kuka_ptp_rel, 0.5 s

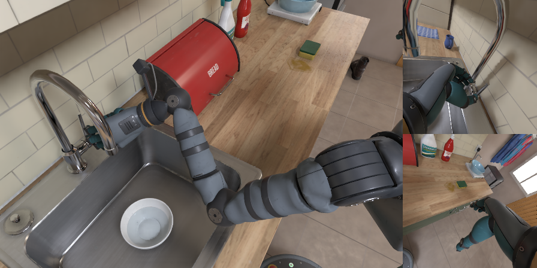R joints 122 66 -83 125 -92 99 -113, 384 -219 1192, 0 1 -100, 98 -18 -1, 96, tips 15 -12 123, 21 106 124, 4 106 125, -13 107 122, -28 104 102. L joints 17 35 22 100 -26 -90 116, 407 603 1063, 63 55 -54, 66 -75 0, 32, tips 15 -23 124, 21 -70 126, 4 -70 125, -12 -71 122, -28 -73 109. Torso joints 776. Camera -115 477 1582, 63 -17 -76, -24 -97 2

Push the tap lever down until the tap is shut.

R: PTP_REL {A1 0.02, A2 0.01, A3 0.01, A4 0.05, A5 0.03, A6 0.02, A7 0.04}
L: PTP_REL {A1 -1.02, A2 -3.12, A3 -1.51, A4 10.92, A5 -0.32, A6 -7.05, A7 -3.98}
L: GRIP(40.9)
L: SET_thumb({thumb_x -0.2, thumb_y 4.3, thumb_z 0.0})
L: SET_index({index_x 0.1, index_y -5.0, index_z 0.0})
L: SET_middle({middle_x -0.1, middle_y -4.9, middle_z 0.1})
L: SET_ring({ring_x -0.1, ring_y -5.1, ring_z 0.1})
L: SET_little({little_x -0.1, little_y -4.4, little_z 0.0})
